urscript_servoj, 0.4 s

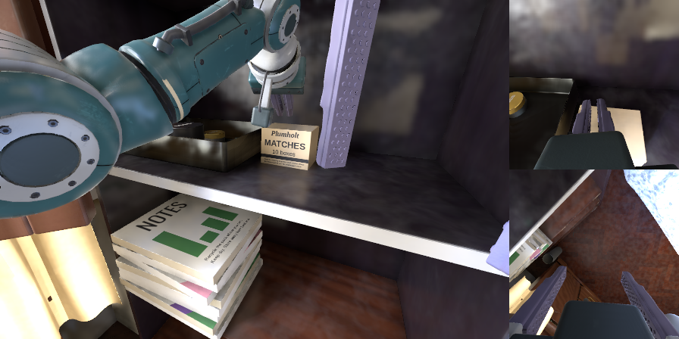R joints 92 5 -70 91 93 -108 133, 295 19 110, -1 4 -100, -72 -69 -2, 80. L joints 56 4 -21 68 -6 -67 29, 620 178 106, 85 15 -50, 18 -98 0, 8. Torso joints 653. Camera 184 40 148, 84 40 -36, 43 -90 0
servoj([1.6079, 0.0878, -1.2216, 1.5866, 1.6317, -1.8803, 2.3238]) # right
rq_move(0) # right
servoj([0.9818, 0.0713, -0.3746, 1.1915, -0.1065, -1.1696, 0.5102]) # left
rq_move(229) # left
set_torso([0.653])

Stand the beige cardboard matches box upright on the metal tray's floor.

servoj([0.9853, 0.1345, -0.3446, 1.1521, 0.0120, -1.0846, 0.4037]) # left
rq_move(226) # left
